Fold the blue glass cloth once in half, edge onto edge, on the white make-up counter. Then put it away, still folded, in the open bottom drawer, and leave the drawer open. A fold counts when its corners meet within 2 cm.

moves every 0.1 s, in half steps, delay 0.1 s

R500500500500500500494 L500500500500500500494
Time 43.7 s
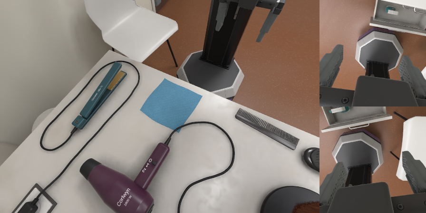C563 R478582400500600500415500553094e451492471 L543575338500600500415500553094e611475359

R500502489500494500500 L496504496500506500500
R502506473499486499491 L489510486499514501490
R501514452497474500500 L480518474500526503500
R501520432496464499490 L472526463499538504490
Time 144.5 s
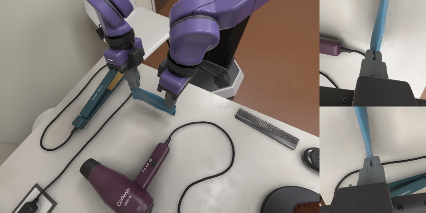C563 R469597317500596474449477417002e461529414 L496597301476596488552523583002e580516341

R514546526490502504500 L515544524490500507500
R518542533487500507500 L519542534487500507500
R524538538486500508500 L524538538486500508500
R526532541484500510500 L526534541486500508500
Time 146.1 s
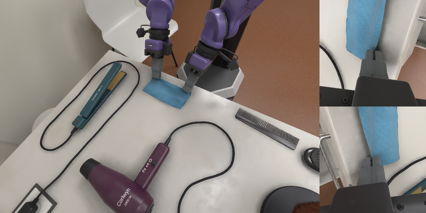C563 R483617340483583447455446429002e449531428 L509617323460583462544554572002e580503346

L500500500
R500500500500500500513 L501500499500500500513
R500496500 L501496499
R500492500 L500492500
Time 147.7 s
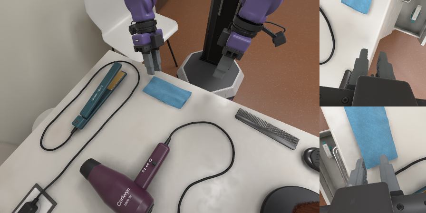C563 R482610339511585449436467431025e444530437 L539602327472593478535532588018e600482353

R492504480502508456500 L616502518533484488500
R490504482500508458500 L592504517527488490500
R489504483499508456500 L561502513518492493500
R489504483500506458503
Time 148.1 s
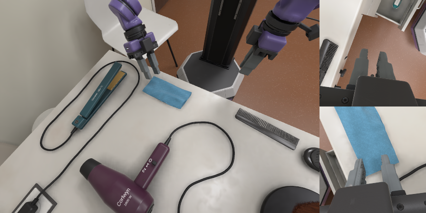C563 R481611336527582449428482433029e443534438 L555603329478597490530517594018e618485349

R490502484500504463500
R493502487499504470500
R496500493500502480500
hold
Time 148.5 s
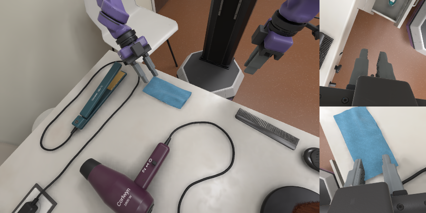C563 R479611333542574448424498435032e443542440 L557603329479597492529513595018e623487348

hold
hold
hold
R501500499504508501500
R501500499510516502503
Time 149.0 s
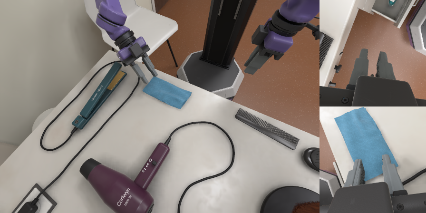C563 R479611333544573448424500435032e443544440 L557603329479598492529513595018e623487348

R503498497518528502500
R504498496523534500500e509456472
R504496496524538502500
R504496496527540502503
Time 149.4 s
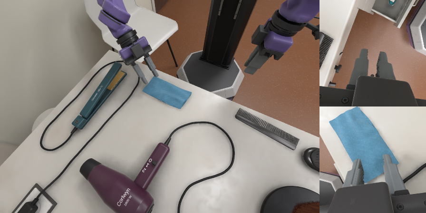C563 R480611332536579450415506448035e444536436 L557603329479598492529513595018e623487348

R504496496528540503500
R504496496528542503500e527450456
R504496496528542503500
R504496496528542503504
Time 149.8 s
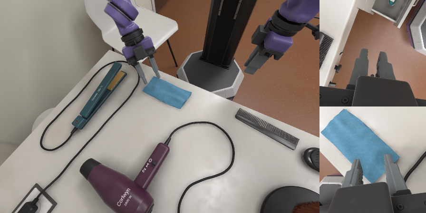C563 R481610332525586455406511468038e447529431 L557603329479598492529513595018e623487348

R504496496527542502500
R503498497527542502500
R503498497527542502500
R504496496528540503503
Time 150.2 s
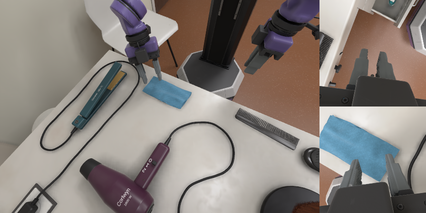C563 R481610331513593466401513497042e455521422 L557603329479598492529513595018e623487348

R506494494528540503500e543488458
R506496494528540503500
R504496496527542502500
R504498496527542502503
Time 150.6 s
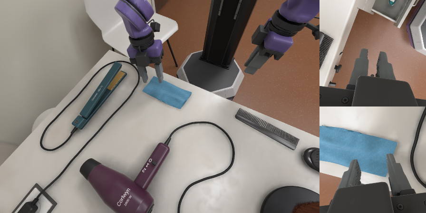C563 R482609330506597477402511519045e460520416 L557603329479598492529513595018e623487348

R504496496527540502500
R504498496525538503500
R503498497521532502500
R504498499517526500500
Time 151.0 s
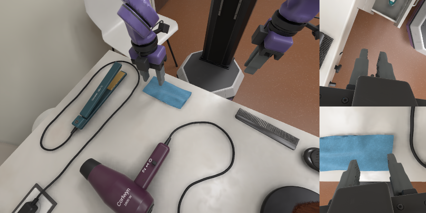C563 R482609330501600492410505543048e468520410 L557603329479598492529513595018e623487348

hold
R501498499506506500500
hold
R500500500
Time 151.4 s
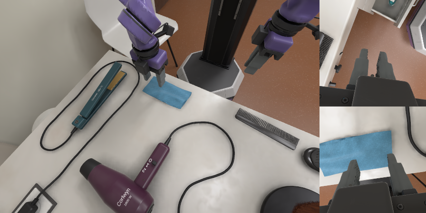C563 R483609329501600500415501553048e472522407 L557603329479598492529513595018e623487348

hold
hold
R500516500
R500534500
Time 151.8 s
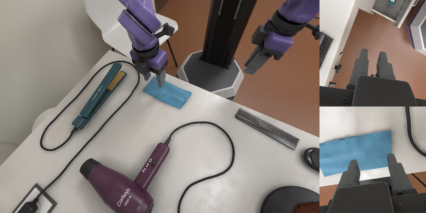C563 R483609329501600500415500553048e473522406 L557603329479598492529513595018e623487348

R501552499
R501556499
R500550500
R500538500e500530497
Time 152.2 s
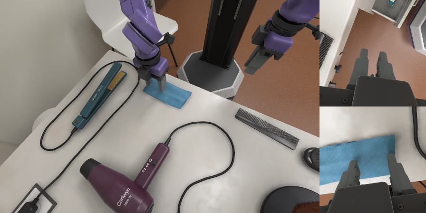C563 R483617329501600500415500553048e474526405 L557603329479598492529513595018e623487348

R500522500e500520497
hold
R500506500500500500493
R501506501
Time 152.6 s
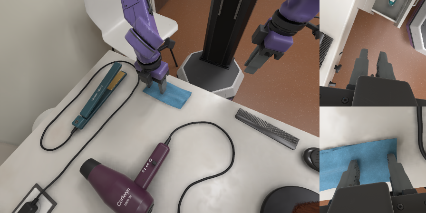C563 R483620329500600500415500553044e474530405 L558603330479597492529514595018e623487348

hold
hold
hold
R501506501500500500493
R503506503
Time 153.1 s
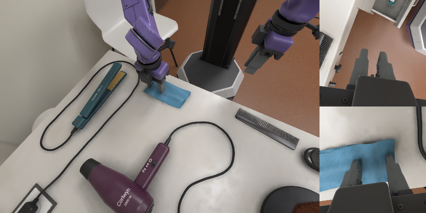C563 R483620329500600500415500553041e474529405 L557603330479598492529514595018e623487348

hold
hold
hold
R503506503500500497493
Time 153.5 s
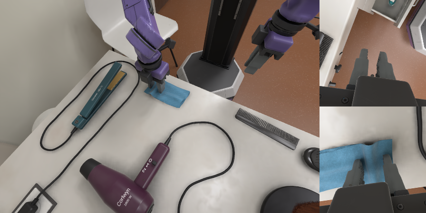C563 R483620329499600500415500553034e474529405 L557603330479598492529513595018e623487348

hold
R503506503
hold
R503506503500500500493
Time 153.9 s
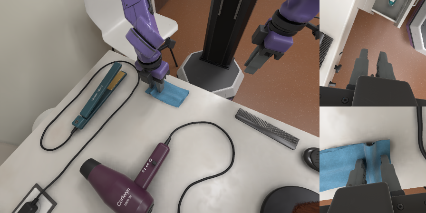C563 R483620330500600500415500553027e474529405 L557603330479598492529514595018e623487348

hold
hold
hold
R503506503501500499492
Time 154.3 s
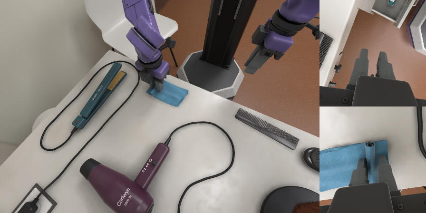C563 R483620330500600500415500553020e474529405 L557603330479598492529514595018e623487348

hold
R503506503501500499495
hold
R501506504
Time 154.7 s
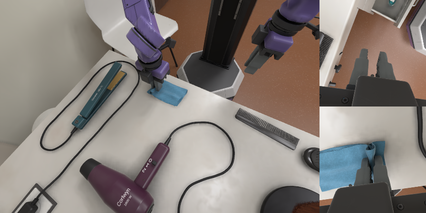C563 R484620330500600500415500553009e474529405 L557603330479598492529514595018e623487348

R503506506
hold
hold
hold
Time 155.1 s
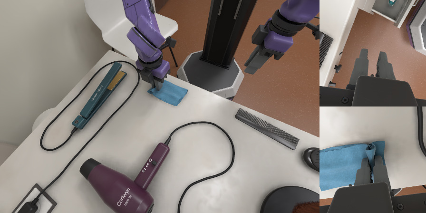C563 R484620330500600500415500553009e474528405 L557603330479598492529514595018e623487348

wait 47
L476500493504502504500
L451500487508506509500
L417502478513512516500
L396502473517516520503
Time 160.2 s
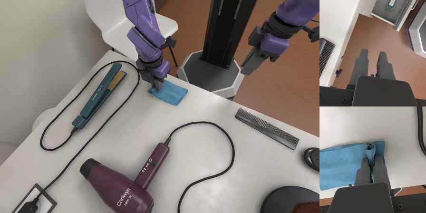C563 R484620331500600500415500553009e474528405 L553603328476597495530512595018e623489346

L380502469518518524500
L374502469520518526500
L372508472521518527500
L372516475521518527500
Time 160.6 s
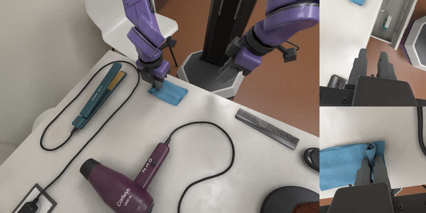C563 R484620330500600500415500553009e473528405 L531603323463592510540505592021e618506335

L373528479522520529500
L376538482521518527500
L386544486520516526500
L400546492517514523500
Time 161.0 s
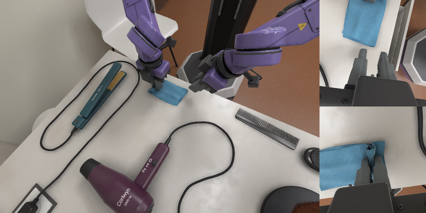C563 R484620330500600500415500553009e474528405 L513608320454585525548501588021e610520331

L429544496511510517500
L456542501
L477536503
L487532504
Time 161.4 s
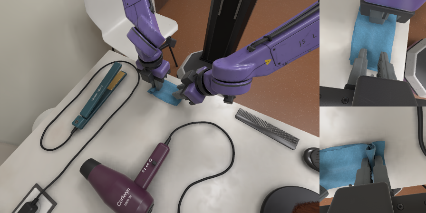C563 R484620330500600500415500553009e474528405 L501615319448579533553499585021e600535331

L494522503
hold
hold
L499506501
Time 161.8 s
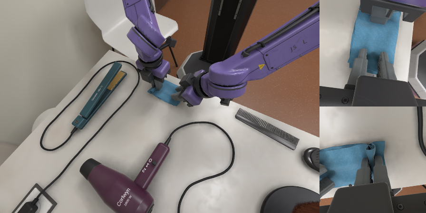C563 R484620331500600500415500553009e474528405 L500618320448579532553500585021e598537332

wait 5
R501504501499500499500
R501500501494500491500
R500494500489500483500
R500486500483500472500
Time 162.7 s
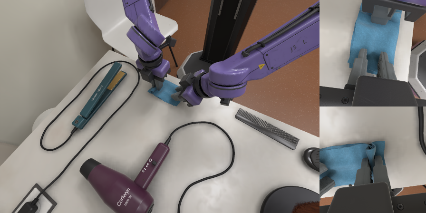C563 R484620331502600498415502553009e473528406 L500618320448579532553500585021e598537332

R500480497479500464496
R501478499476500459500
R503480497475500457500
R503482497474500456500e436538557
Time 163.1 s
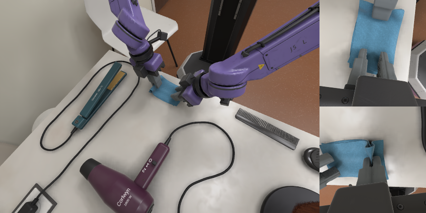C563 R485616331525596485419529551003e461528414 L500618320448579532553500585021e598537332

R503484497474500459500
R503486497474500459500
R501488499476500462500
R497492500481500469500 L500506500
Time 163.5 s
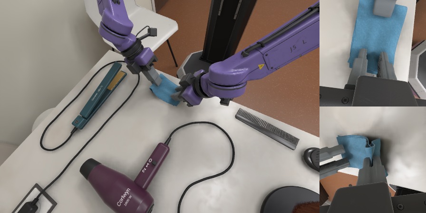C563 R485614330544586473427551545003e454534421 L500618320448579532553500585021e598537332

R496494501486500477500
R491496503492500486500
R490498504
R490500504
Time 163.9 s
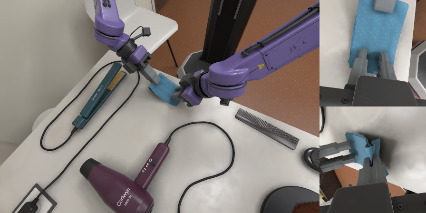C563 R484613331554577466435564541003e450540427 L500618320447579532553500585021e598537332

hold
hold
hold
R500500500
R501500499 L504502499
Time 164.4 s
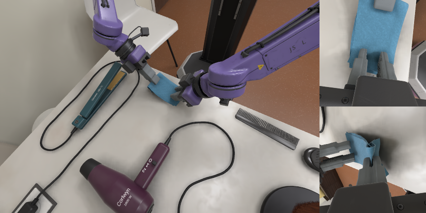C563 R484613331555576466435565540003e450540427 L500618320447578533553500585021e598538332

L510484496
L521464493
L545446492493496493500e550450491
R501496501 L572442497489490486500e567422494
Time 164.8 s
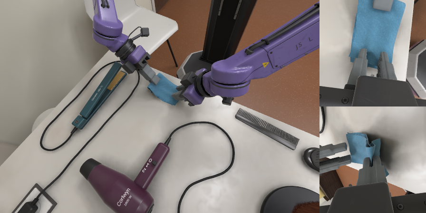C563 R484613330555576466435564541003e450540427 L502614319448579532553500585021e599536332

R507488499503496509500 L600446503483486480500e581404499
R510478496505492517500 L614454508482482476500
R518464490508488528500 L626464514480482474500
R521456490511484534500 L628474520480482474500
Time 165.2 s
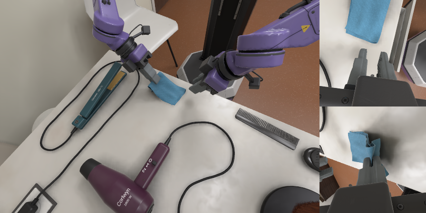C563 R485611330551580469431560540003e450538426 L518606319454587520545503589021e612521331

R521448490511482540500e536436457 L630484527479482473500
R520444492512480541500 L630490533479482473500
R518442496512476541500 L627496538479480473500
R517442500514474540500 L621498538480482474500
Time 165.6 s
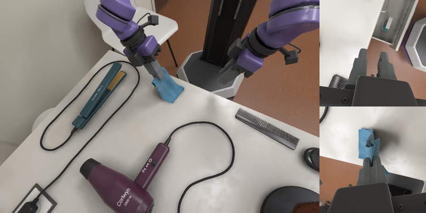C563 R489601328533592481414538534003e458525418 L542603325468595503535509593021e624500339

R513442504515472538500 L604500532483484477500
R511442509517470537500 L582500524487488481500e497440542
R508442511515468536500 L551500515493492487500e495466527
R508444511514470534500 Le497484511
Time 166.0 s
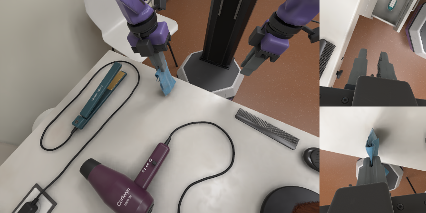C563 R491592329517598492404518523003e464517414 L555603329477597493529513595021e625490346

R507452510511474528500
R506462509510480521500
R504478507507488513500
R501490504503494506500 L500500500
